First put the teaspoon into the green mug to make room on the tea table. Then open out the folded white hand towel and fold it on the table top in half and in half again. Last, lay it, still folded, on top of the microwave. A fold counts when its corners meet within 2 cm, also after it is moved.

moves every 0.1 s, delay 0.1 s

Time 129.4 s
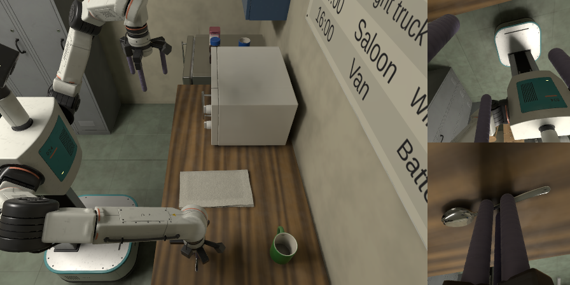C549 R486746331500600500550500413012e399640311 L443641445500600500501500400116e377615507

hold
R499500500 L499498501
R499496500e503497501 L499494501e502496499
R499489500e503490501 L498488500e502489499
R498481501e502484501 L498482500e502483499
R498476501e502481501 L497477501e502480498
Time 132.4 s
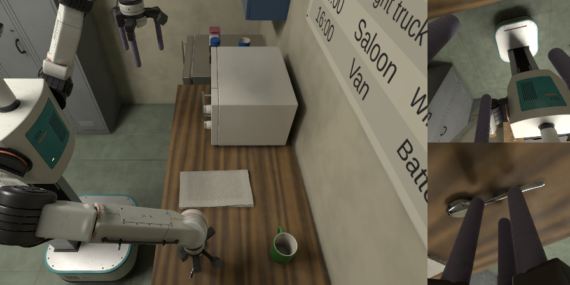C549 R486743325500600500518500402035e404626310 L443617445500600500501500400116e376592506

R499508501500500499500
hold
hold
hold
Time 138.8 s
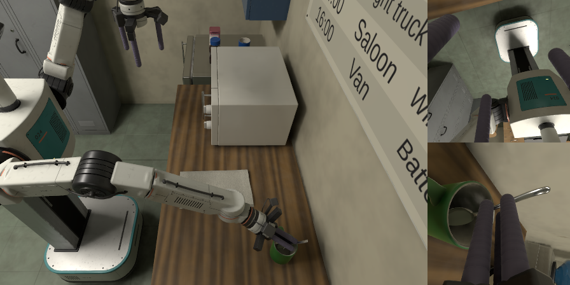C549 R567719328583547469555423532012e425645347 L443617445500600500501500400116e376592506

R497502500500500500500
hold
hold
hold
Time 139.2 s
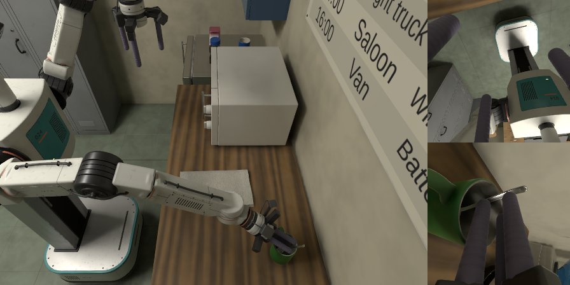C549 R566721328583547469555423532019e425646347 L443617445500600500501500400116e376592506

hold
hold
hold
R497498501
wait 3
R491491502 L502510493499502499496
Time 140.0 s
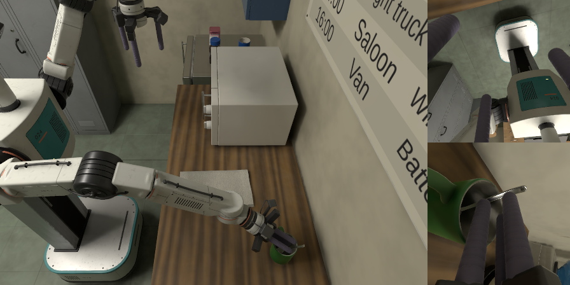C549 R566720328583547469555423532019e425645347 L443617445500600500501500400116e376592506

R485482504499500500510e493480496 L507523484498505498490
R480472506e489473486 L510533478497507498500
R476468508501501501520e485470479 L512539474496509497490
R475465513503502501500e484469486 L513541472495509496500
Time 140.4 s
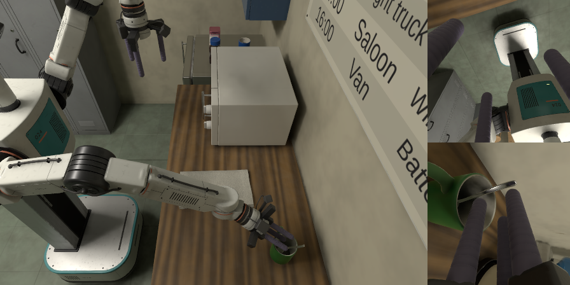C549 R560712331583547469555423533034e419632341 L447629437502600497493497400102e385599509

R475469518505504502504 L513541472495509496494
R480482523509507503500 L513541473495509497500e529526501
R487496525513509504500 L513541473495509497494e530528500
R492506526514509505500 L515542472495509496500e528528498
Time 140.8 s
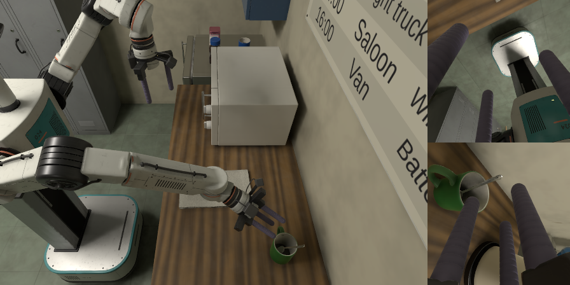C549 R551701339579553468560422519046e415622341 L453647425506599490479491403091e396610510

R493510524514509505500 L514542471495509496494e526527496
R493510524514510505500 L513542471495509497500e525527494
R493508524513510504500 L512541471495509497494e524528493
R493509525513509504500 L512541472495509496500e523530491
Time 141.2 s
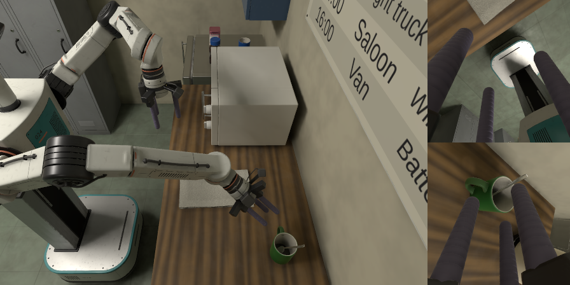C549 R548706350570565469567426493046e417625344 L460667412509598482465486407078e407621507

R493509525514509504503 L513541473495509496494e522531490
R494508525514509504500 L513542472495509496500e522532489
R494509525514509505500 L513541471495509496494e521533487
R494509525514509505500 L513541472495509496500e519533486
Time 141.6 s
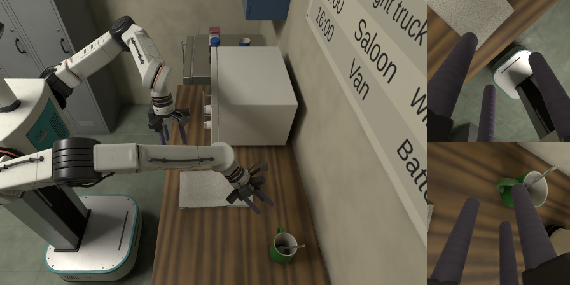C549 R546710361561575475568434469049e419630346 L466685399511596474451482415066e416634503

R493509525514510504500 L513542472496509496494e517534484
R494507525513510504500 L513541472496509496500e516535483
R494508525513509504500 L513541472495508496494e515536482
R494508525514509504500 L513541473495508496500e512536483
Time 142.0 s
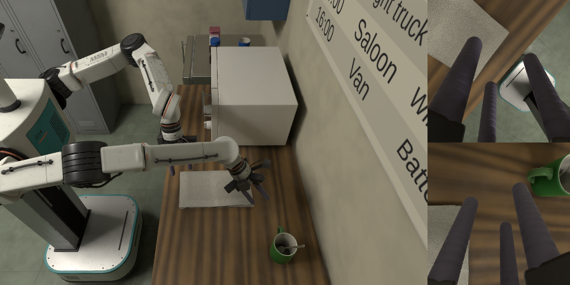C549 R544714372552584483566448446049e422635349 L473704386511593466439480424054e423648496

R493509525514509504500 L512542474496509497500e510537481
R494508526514509504500 L509541480496507497500e508534485
R494510525513509504500 L505538488497505497500e505531492
R494517521512508503500 L502532496498504498500
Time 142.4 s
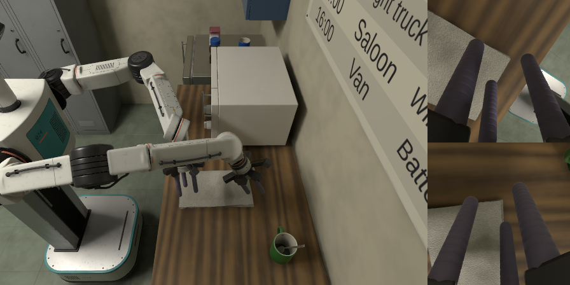C549 R542719384544589495560466427049e424640351 L478723376510591460429478433053e426662490

R495525516510507503500 L500524499498502499500
R497526508507505502500 L499512500499501499500
R498522503504503501500 L499503500
R498511500502501500500
